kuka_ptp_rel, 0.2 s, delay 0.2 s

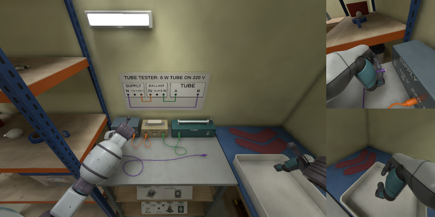R joints 36 73 -40 123 25 -74 117, 617 -425 181, 36 22 -91, 53 -85 0, 14, tips 24 34 133, 26 83 135, 9 54 92. L joints 21 29 -5 107 -14 -105 114, 607 500 61, 38 11 -92, 29 -96 0, 0, tips 25 -43 133, 28 -69 136, 9 -56 79. Torso joints 541. Base. Head 17 35. Camera 148 25 736, 79 23 -57, 29 -96 0

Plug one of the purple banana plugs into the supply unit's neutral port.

R: PTP_REL {A1 0.08, A2 0.08, A3 0.09, A4 0.13, A5 0.04, A6 -0.07, A7 0.03}
R: GRIP(14.5)
L: PTP_REL {A1 0.90, A2 -0.13, A3 -0.27, A4 -2.44, A5 -0.23, A6 1.54, A7 0.77}
L: GRIP(0.4)
